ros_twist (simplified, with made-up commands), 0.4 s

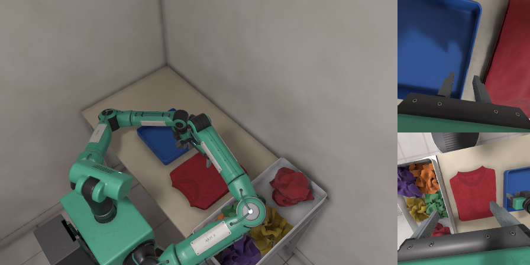R 502 9 374, 0 0 -100, 0 100 0, 110. L 601 274 95, -1 0 -100, 0 -100 0, 40. Base. Camera -6 -589 1543, 40 47 -79, 76 -65 0

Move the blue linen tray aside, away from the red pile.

right_twist: {linear: {x: -0.001, y: 0.000, z: 0.000}, angular: {x: 0.00, y: 0.00, z: 0.00}}
right_gripper: {position: 0.110}
left_twist: {linear: {x: 0.010, y: -0.004, z: -0.008}, angular: {x: 0.00, y: 0.00, z: 0.00}}
left_gripper: {position: 0.040}
cmd_vel: {linear: {x: 0.000, y: 0.000}, angular: {z: 0.000}}
